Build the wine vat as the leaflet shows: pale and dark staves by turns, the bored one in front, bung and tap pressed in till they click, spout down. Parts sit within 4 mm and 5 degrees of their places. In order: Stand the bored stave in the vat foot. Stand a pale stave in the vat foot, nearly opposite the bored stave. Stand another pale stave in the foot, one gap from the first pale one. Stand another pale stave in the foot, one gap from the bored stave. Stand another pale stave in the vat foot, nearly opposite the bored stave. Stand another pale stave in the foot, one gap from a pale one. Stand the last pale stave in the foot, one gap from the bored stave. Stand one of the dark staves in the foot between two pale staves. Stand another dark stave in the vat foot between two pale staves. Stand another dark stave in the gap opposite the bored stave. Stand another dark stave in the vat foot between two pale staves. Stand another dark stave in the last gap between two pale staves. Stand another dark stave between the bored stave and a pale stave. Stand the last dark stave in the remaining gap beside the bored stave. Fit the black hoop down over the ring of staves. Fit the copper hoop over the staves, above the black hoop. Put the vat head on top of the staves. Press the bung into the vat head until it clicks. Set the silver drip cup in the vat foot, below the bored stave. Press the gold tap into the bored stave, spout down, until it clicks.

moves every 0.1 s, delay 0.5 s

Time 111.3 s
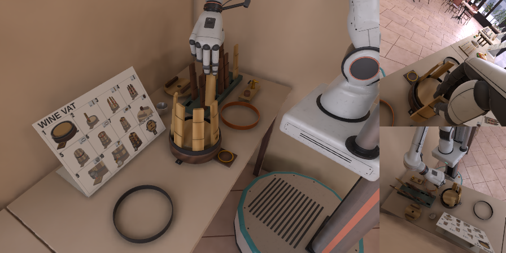C543 R522622462498600502481502402005t522552676i534577678m509578678r486560580l469560572e602513446

R481500493499484500500
R481501492500485500500
R483501490500485501500
R487502489500486501500
R489503489500488500500
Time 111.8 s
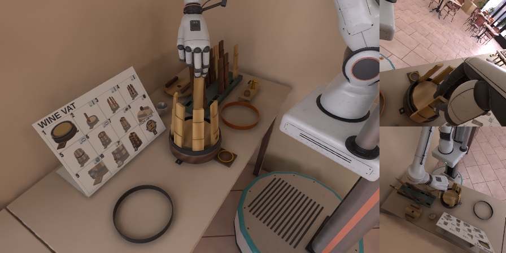C543 R511622458497600500511501401005t522552676i534577678m509578678r486560579l469560572e589521449

R492505489500490500500
R495506489501492500500
R497504491501494501500
R499502494500496501500
R501500497
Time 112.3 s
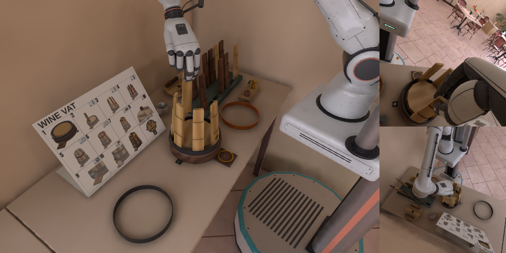C543 R501623454497600499540500408005t522552676i533577678m509578678r485561579l469560572e576531448

R501499499500499500500
hold
hold
hold
hold
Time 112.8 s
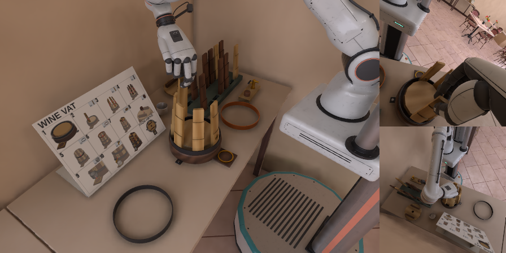C543 R498625449497600499552500415005t522552676i533577678m509578678r485561579l469560572e571535446

R502498500
R503498500
hold
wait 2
R502500500
R503502499501500501500
